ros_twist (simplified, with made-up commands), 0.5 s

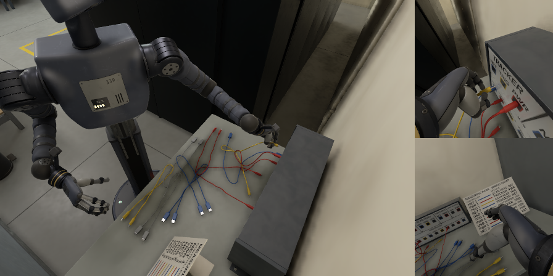R 314 -116 242, 22 86 -46, 97 -14 20, 96, tips 15 -12 123, 21 106 124, 4 106 125, -13 107 122, -28 104 102. L 354 603 165, 42 21 -88, 45 -89 1, 1, tips 18 -35 107, 18 -57 108, 6 -46 62, -10 -43 56, -22 -42 51. Base. Camera 777 26 979, -56 30 -77, 44 90 3

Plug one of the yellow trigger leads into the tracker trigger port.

right_twist: {linear: {x: 0.000, y: 0.000, z: 0.000}, angular: {x: 0.00, y: 0.00, z: 0.00}}
right_gripper: {position: 0.096}
right_thumb: {thumb_x: 0.000, thumb_y: 0.000, thumb_z: 0.000}
right_index: {index_x: 0.000, index_y: 0.000, index_z: 0.000}
right_middle: {middle_x: 0.000, middle_y: 0.000, middle_z: 0.000}
right_ring: {ring_x: 0.000, ring_y: 0.000, ring_z: 0.000}
right_little: {little_x: 0.000, little_y: 0.000, little_z: 0.000}
left_twist: {linear: {x: 0.034, y: 0.021, z: -0.001}, angular: {x: 0.01, y: -0.01, z: -0.01}}
left_gripper: {position: 0.000}
left_thumb: {thumb_x: 0.000, thumb_y: 0.000, thumb_z: 0.000}
left_index: {index_x: 0.000, index_y: 0.000, index_z: 0.000}
left_middle: {middle_x: 0.000, middle_y: 0.000, middle_z: 0.000}
left_ring: {ring_x: 0.000, ring_y: 0.000, ring_z: 0.000}
left_little: {little_x: 0.000, little_y: 0.000, little_z: 0.000}
cmd_vel: {linear: {x: 0.000, y: 0.000}, angular: {z: 0.000}}
